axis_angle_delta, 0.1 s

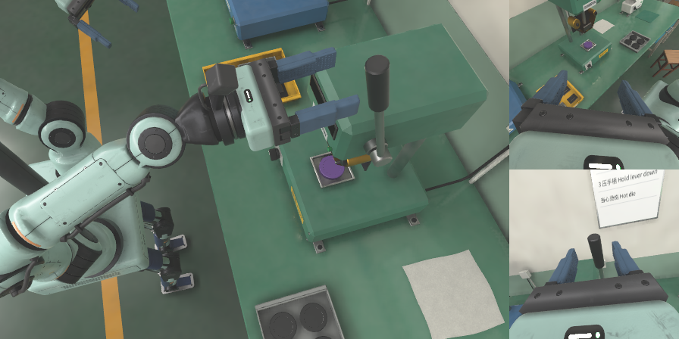R 525 -212 705, 100 0 7, 0 -100 0, 64. L 224 243 474, 63 -56 -54, -75 -62 -22, 94. Camera 370 -463 1068, 7 42 -91, 96 -26 -4

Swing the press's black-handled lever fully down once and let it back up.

right position: -0.5 -0.2 0.2; rotation: 0.52 -0.79 -0.34 0.2
left position: -0.3 0.0 0.1; rotation: 0.44 -0.82 -0.35 0.1
